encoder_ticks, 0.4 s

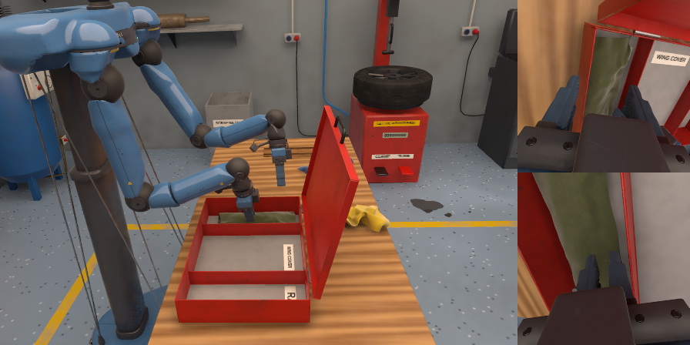R joints -7 0 109 15 -100 12, 454 -112 69, 12 27 -96, 0 -96 -27, 16. L joints -19 26 88 17 -104 25, 566 -16 151, 7 -32 -95, 0 -95 32, 60. Torso joints 762. Base. Camera 547 -1281 834, -4 89 -45, 100 3 -4
1969,2051,3287,2220,911,2182,16,1833,2345,3050,2237,868,2331,60,762,0,0,2048

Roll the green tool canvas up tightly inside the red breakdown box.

1966,2017,3370,2203,889,2190,16,1833,2345,3050,2237,868,2331,60,762,0,0,2048
